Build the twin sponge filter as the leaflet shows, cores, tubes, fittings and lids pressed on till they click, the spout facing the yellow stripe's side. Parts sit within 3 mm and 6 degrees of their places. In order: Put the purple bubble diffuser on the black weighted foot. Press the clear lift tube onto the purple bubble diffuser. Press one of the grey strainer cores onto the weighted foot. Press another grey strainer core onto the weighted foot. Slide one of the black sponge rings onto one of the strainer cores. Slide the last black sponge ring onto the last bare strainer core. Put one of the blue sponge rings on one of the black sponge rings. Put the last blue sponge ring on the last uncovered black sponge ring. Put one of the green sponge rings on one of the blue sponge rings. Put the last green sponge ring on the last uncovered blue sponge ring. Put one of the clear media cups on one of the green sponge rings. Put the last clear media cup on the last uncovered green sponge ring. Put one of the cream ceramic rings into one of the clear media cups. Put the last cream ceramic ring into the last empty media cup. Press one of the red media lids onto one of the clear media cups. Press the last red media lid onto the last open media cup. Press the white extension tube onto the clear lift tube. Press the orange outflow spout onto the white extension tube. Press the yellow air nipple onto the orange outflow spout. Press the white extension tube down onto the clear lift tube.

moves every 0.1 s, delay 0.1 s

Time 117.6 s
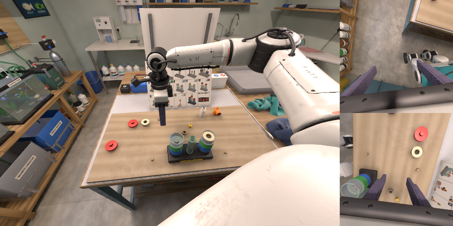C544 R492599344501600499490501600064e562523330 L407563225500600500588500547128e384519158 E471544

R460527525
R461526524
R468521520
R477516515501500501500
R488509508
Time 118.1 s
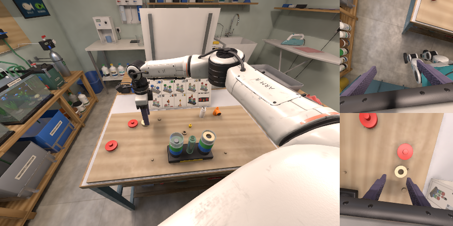C544 R471613357501600499490501600064e537533329 L407563225500600500588500547128e384519158 E471544

hold
hold
hold
R500508501
R500514501
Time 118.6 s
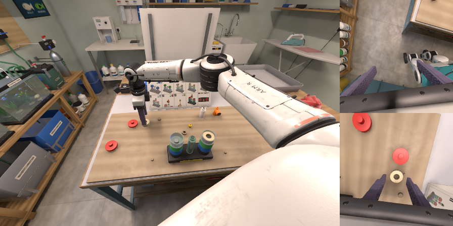C544 R466616360500600500490500600064e533535328 L407563225500600500588500547128e384519158 E471544

R500515500
R500512500500500500460
R500508500500500500460
R500503500500501500460
R500501500500501500460
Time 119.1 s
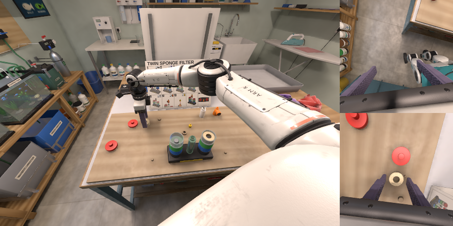C544 R466623360500600500490500600060e532539328 L407563225500600500588500547128e384519158 E471544

R500500500500500500490
R500500500500499500490
R500500500500500500490
hold
hold
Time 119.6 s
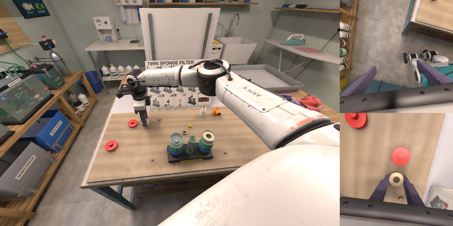C544 R466623360500600500491500600045e532539328 L407563225500600500588500547128e384519158 E471544

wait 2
R500486500
R502472498
R510465488
R520465478
R526468471e538474505
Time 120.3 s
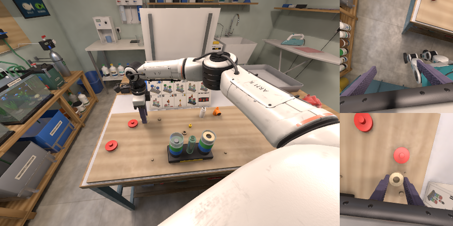C544 R468613358500600500491500600045e537533329 L407563225500600500588500547128e384519158 E471544

R529472467499500500500e537477503
R530474466e537481500
R531474466e535484498
R531474466e533485496
R530474466e532484494
